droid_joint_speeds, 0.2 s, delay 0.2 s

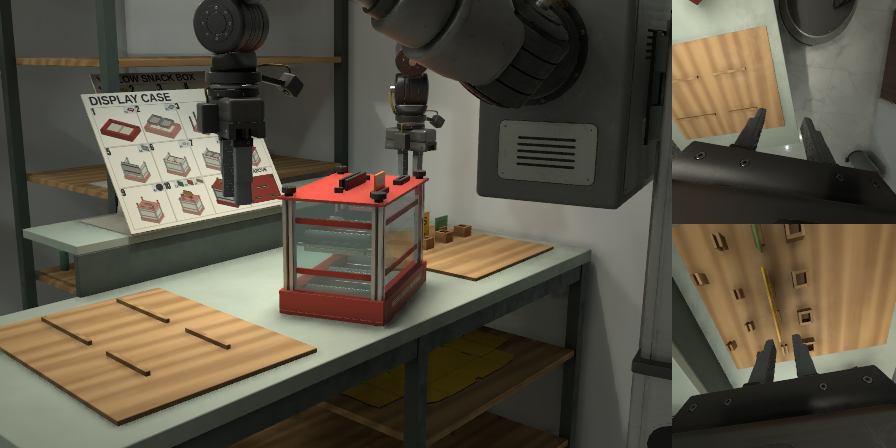R joints 108 50 -129 78 -68 17 36, 548 -505 156, -1 1 -100, -99 15 1, 24. L joints 128 49 -119 133 -74 18 -136, 401 318 275, 0 0 -100, -80 59 0, 49. Torso joints 808. Base. Camera -217 1101 454, 50 -84 -22, -86 -51 0

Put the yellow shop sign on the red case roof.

[-0.24, -0.03, 0.02, -0.26, 0.16, 0.02, -0.13, 0.78, 0.00, 0.00, 0.00, 0.00, 0.00, 0.00, -0.01, 0.55, 0.001, 0.000, 0.000, 0.00]
